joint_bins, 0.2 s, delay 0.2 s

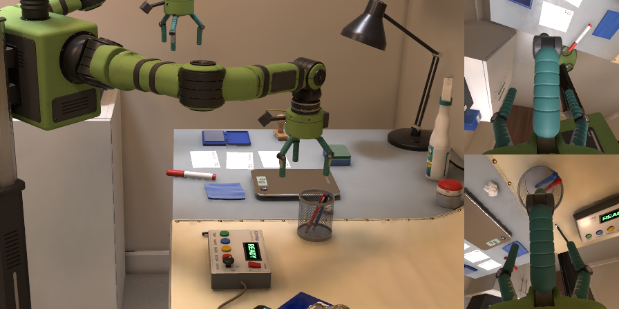R joints 61 97 -65 91 -86 86 -145, 339 -570 152, 0 0 -100, -64 -77 0, 102. L joints 102 4 -74 68 95 -110 67, 493 -25 322, 0 0 -100, 0 -100 0, 102. Torso joints 705. Camera -995 -1511 825, 71 61 -36, 66 -75 2

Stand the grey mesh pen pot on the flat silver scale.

123 128 121 129 129 116 128 155 128 128 128 128 128 128 128 255 128
